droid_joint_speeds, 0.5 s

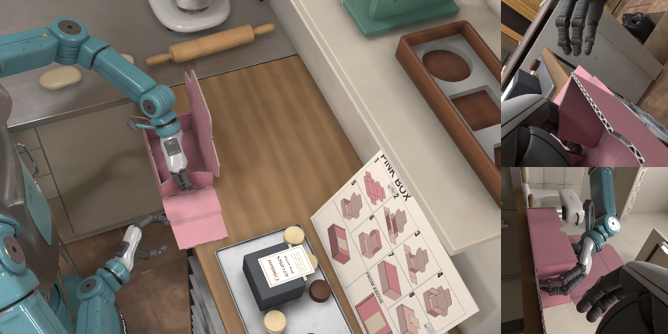R joints 27 55 -85 120 97 48 -98, 385 -120 944, 88 12 -46, 24 73 64, 49, tips 15 15 124, 21 79 125, 4 79 125. L joints 71 30 -87 87 88 -45 -47, 486 39 929, 20 -2 -98, 5 100 -1, 50, tips 15 -14 124, 21 -79 125, 4 -79 125. Torso joints 380. Base. Camera 242 -851 2353, 25 50 -83, 93 -37 6

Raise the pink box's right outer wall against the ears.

[-0.07, -0.10, -0.08, -0.21, -0.20, 0.03, -0.55, 0.49, 0.000, 0.000, 0.000, 0.000, 0.000, 0.000, 0.000, 0.000, 0.000, 0.00, 0.00, 0.00, 0.00, 0.00, 0.00, 0.00, 0.46, 0.000, 0.000, 0.000, 0.000, 0.000, 0.000, 0.000, 0.000, 0.000, 0.000, 0.000, 0.000, 0.000]
